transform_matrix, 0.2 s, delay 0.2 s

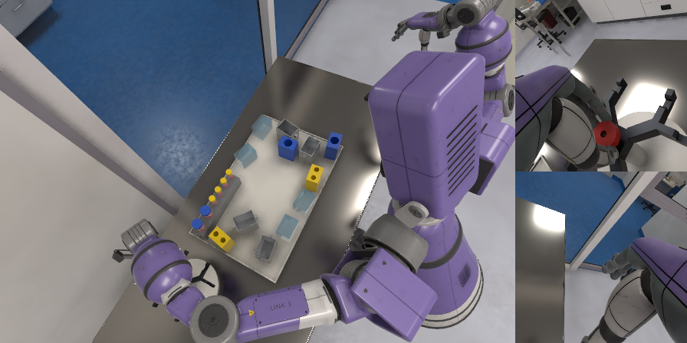R 323 -517 283, 0 0 -100, 96 -27 0, 96, tips 15 -12 123, 21 106 124, 4 106 125, -12 107 122. L 427 494 146, 0 1 -100, 93 -36 0, 28, tips 15 -23 125, 24 -66 125, 6 -66 125, -10 -40 66. Base. Camera 150 318 1030, 34 -25 -91, -76 -64 -11
right matrix: 0.265 0.964 0.003 0.323 0.964 -0.265 -0.004 -0.517 -0.004 0.004 -1.000 0.283; gripper: 0.096; thumb: 0.015 -0.012 0.123; index: 0.021 0.106 0.124; middle: 0.004 0.106 0.125; ring: -0.012 0.107 0.122
left matrix: 0.355 0.935 0.000 0.427 0.935 -0.355 0.005 0.494 0.005 -0.002 -1.000 0.146; gripper: 0.028; thumb: 0.015 -0.023 0.125; index: 0.024 -0.066 0.125; middle: 0.006 -0.066 0.125; ring: -0.010 -0.040 0.066
base: 0.000 0.000 0.000

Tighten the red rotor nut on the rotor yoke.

right ring: -0.013 0.107 0.122
left matrix: 0.412 0.911 0.000 0.428 0.911 -0.412 0.005 0.494 0.005 -0.002 -1.000 0.146; gripper: 0.011; thumb: 0.017 -0.048 0.117; index: 0.023 -0.056 0.122; middle: 0.006 -0.056 0.121; ring: -0.010 -0.040 0.061
